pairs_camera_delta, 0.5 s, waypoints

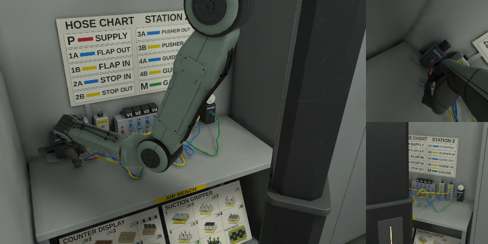R -406 162 1214, 11 84 53, -41 -45 80, 0, tips 22 48 128, 26 60 130, 8 54 76, -13 52 67. Base. Camera 733, 0 -89 -46

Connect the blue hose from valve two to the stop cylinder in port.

position x=+0 y=-9 z=+20 rotation rx=+0.5 ry=+4.9 rz=+1.5 thumb thumb_x=+5 thumb_y=+26 thumb_z=-18 index index_x=+5 index_y=-23 index_z=-19 middle middle_x=+0 middle_y=+0 middle_z=+1 ring ring_x=+0 ring_y=-1 ring_z=+0 | base forward=+0 left=+0 turn_left=+0.0
